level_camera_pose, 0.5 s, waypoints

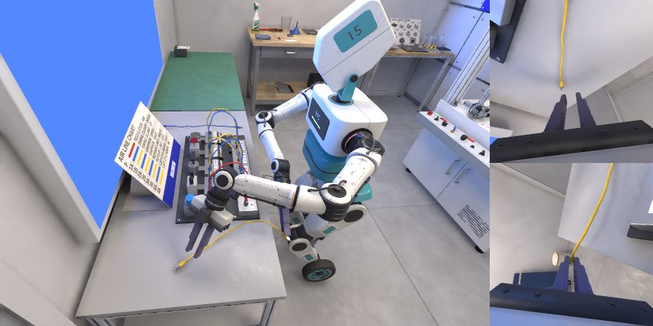R 196 785 523, 6 49 -87, -13 87 48, 11. L -119 723 408, -36 84 -41, 81 6 -58, 23. Base. Camera 816, 4 65 76, 100 -6 0
R549696381506549413487587548011 L470681352464584459581506442023 B500500500

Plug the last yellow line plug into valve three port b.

R549696381506549413486587548000 L459684351448571452567500426023
